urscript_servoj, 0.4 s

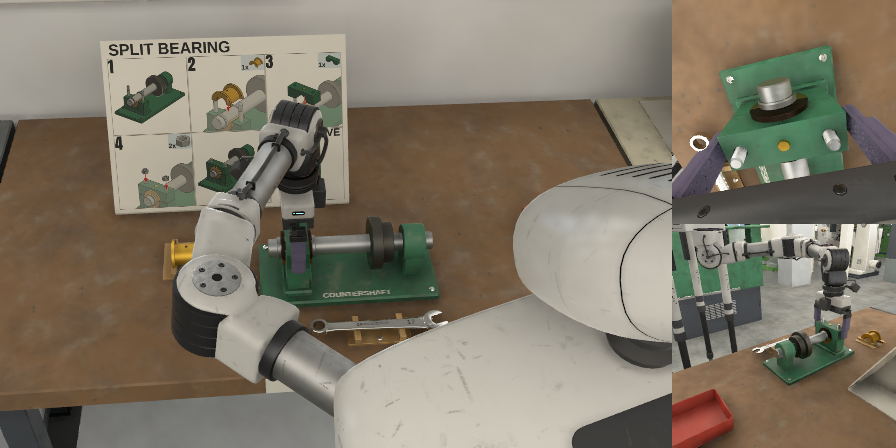R joints -41 96 94 82 -97 -87 -114, 830 2 968, 0 0 -100, 96 -29 0, 110. Torso joints 689. Camera -80 343 1908, 67 -30 -68, -39 -92 3
servoj([-0.7160, 1.6790, 1.6387, 1.4307, -1.6856, -1.5196, -1.9890])
rq_move(0)
set_torso([0.689])

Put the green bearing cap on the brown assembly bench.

servoj([-0.7167, 1.6789, 1.6387, 1.4317, -1.6851, -1.5189, -1.9894])
rq_move(93)
